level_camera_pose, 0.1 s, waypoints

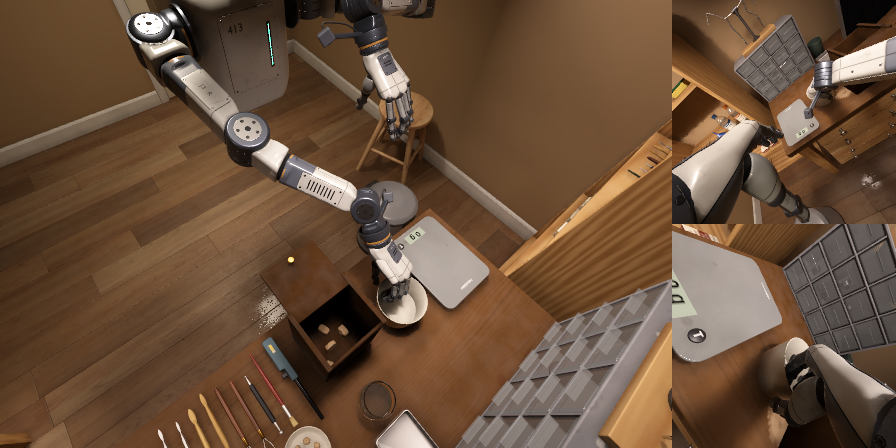R 153 707 265, -16 95 -28, 86 0 -51, 23, tips 16 27 124, 21 67 126, 7 63 125, -13 62 122, -28 64 109. L 120 485 574, 0 100 0, -64 0 77, 96, tips 15 12 123, 21 -106 124, 4 -106 125, -13 -107 122, -28 -104 102. Camera 755, 5 85 52, 100 -6 0
R538677316484595472586500449023t500500500i500500500m500500500r500500500l500500500 L530621393500600500436500577096t500500500i500500500m500500500r500500500l500500500

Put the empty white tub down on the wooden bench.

R538671316483594472586500448050t499486500i500512499m498512500r500517500l500518500
